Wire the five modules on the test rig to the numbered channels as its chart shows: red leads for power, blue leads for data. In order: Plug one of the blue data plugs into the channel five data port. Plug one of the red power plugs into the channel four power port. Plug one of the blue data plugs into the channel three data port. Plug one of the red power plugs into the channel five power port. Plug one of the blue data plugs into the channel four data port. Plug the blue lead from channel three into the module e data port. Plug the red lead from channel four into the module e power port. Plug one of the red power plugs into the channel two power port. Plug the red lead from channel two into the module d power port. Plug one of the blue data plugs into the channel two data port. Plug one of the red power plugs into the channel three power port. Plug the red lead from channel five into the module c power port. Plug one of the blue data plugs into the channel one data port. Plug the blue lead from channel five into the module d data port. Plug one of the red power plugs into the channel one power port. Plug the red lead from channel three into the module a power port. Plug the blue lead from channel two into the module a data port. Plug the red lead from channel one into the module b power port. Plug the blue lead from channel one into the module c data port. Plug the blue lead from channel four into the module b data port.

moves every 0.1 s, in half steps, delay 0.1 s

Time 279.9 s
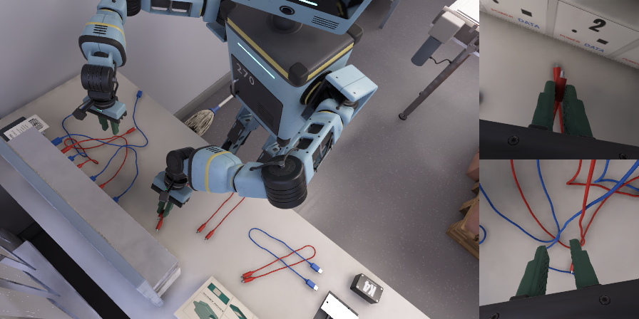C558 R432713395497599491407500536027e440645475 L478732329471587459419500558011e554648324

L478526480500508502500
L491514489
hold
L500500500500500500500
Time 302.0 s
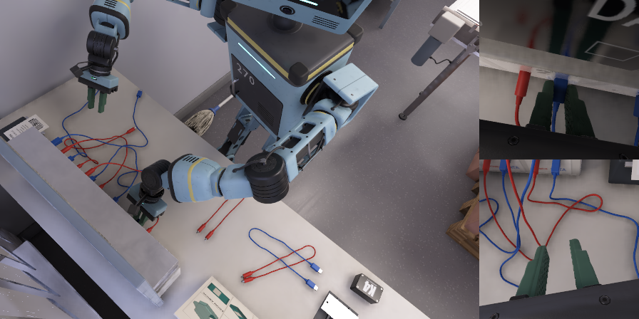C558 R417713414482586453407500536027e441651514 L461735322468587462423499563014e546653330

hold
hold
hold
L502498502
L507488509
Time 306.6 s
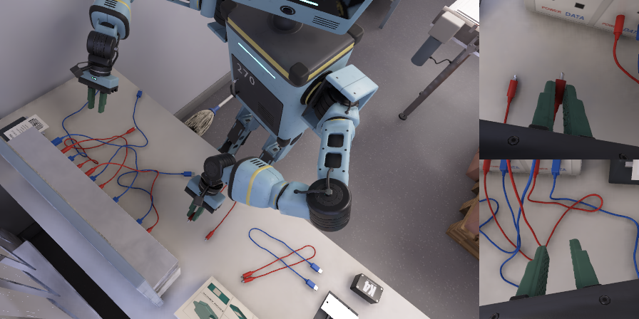C558 R417713414482586453407500536027e441651514 L497725329469586460422500562011e575647314

L391484545500502502500e399498544
L393484544
L391484545
L391488545
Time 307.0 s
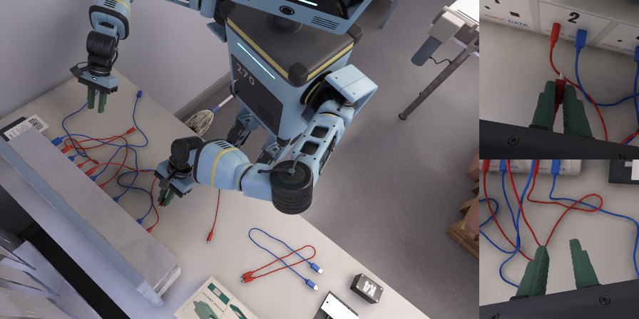C558 R417713414482586453407500536027e441651514 L474721339468586461422500563011e554647325

L401506540
L414528532
L437550504
L458562476
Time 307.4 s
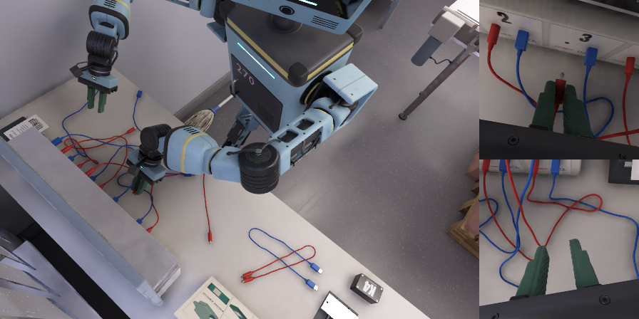C558 R417713414482586453407500536027e441651514 L457725345468586461422500563011e541651335

L473556465
L483540470
L492518483
hold
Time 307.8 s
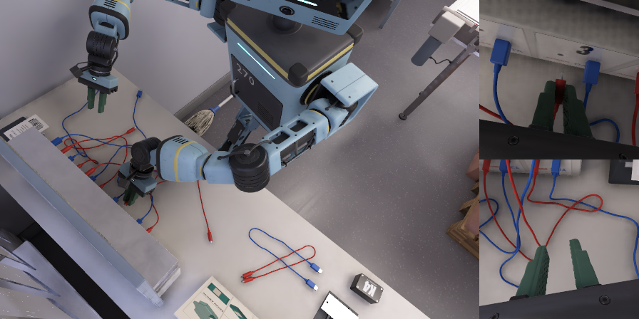C558 R417713414482586453407500536027e441651514 L451735339468586461422500563011e537660339

L500500498
hold
hold
L498500496
L497500492500500498500
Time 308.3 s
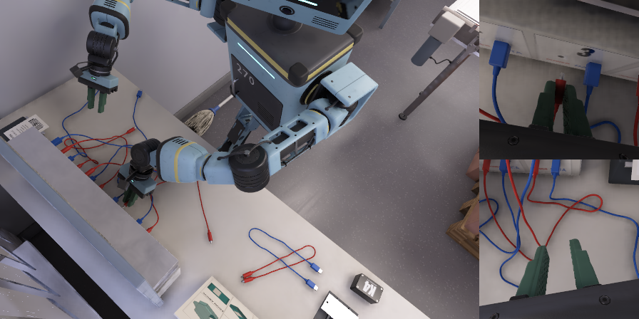C558 R417713414482586453407500536027e441651514 L451735339468586461422500563011e537660339

L497500490
L497498488
L497498488
L497498488
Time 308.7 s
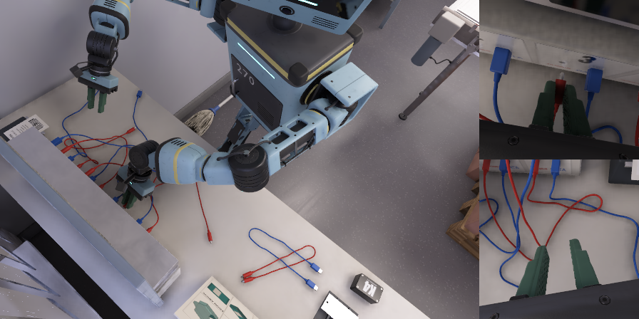C558 R417713414482586453407500536027e441651514 L450735336469587461422500563011e537660340

L497500490
L495500489
L493500491
L493500493
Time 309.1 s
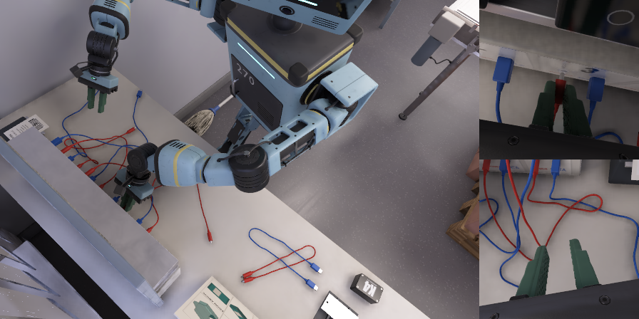C558 R417713414482586453407500536027e441651514 L450735334469587461422500563011e537661340

L493500487
L491500487
L489500485
L488500483
